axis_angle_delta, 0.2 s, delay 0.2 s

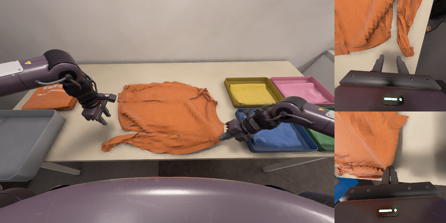R 358 -284 45, 0 47 -88, -25 -86 -45, 2. L 420 279 132, 0 -1 -100, -100 7 0, 36. Base. Head 0 55. Camera 125 -15 613, 57 1 -82, 0 -100 -1

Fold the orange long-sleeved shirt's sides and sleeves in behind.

right position: 0.0 0.0 0.0; rotation: 0.22 -0.11 0.97 0.1; gripper: 0.0
left position: 0.4 -2.6 -2.4; rotation: -0.04 -0.01 1.00 15.7
base: 0.0 0.0 0.0
